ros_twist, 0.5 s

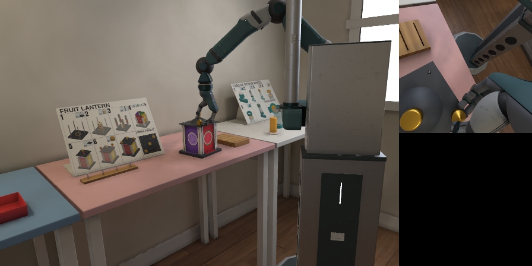R 49 551 176, 14 59 -80, -18 -78 -60, 25, tips 15 27 124, 21 66 125, 4 67 125. Base. Camera -1225 225 437, 94 25 -24, 25 -97 -4

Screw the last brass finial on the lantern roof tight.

twist: {linear: {x: -0.005, y: 0.003, z: -0.001}, angular: {x: 0.00, y: 0.00, z: -0.90}}
gripper: {position: 0.015}
thumb: {thumb_x: 0.000, thumb_y: 0.010, thumb_z: 0.000}
index: {index_x: -0.002, index_y: -0.001, index_z: 0.000}
middle: {middle_x: 0.000, middle_y: 0.001, middle_z: 0.000}
cmd_vel: {linear: {x: 0.000, y: 0.000}, angular: {z: 0.000}}
